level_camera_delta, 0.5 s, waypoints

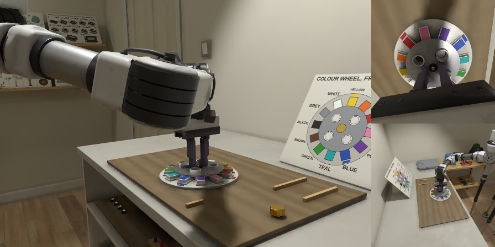R 26 224 776, 0 100 0, -85 0 -52, 26. Base. Camera 273, 0 15 99, 100 3 0

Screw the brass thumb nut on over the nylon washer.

R519480465500447500511 B500500500
